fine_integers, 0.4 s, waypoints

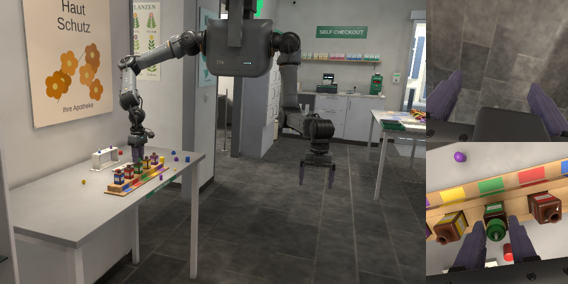R 323 -399 986, 0 0 -100, 99 -11 0, 33. L 465 420 1026, 0 0 -100, 0 -100 0, 94. Base. Camera 1745 386 1473, -93 -27 -24, -29 96 3
32285,-39932,98571,-23370,-20983,44,3312,46495,41981,102569,-31415,-1,1,9400,0,0,0

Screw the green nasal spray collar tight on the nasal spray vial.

32294,-39961,98550,-23366,-20981,36,12,46505,41951,102639,-31416,-4,-1,9400,2,2,-2
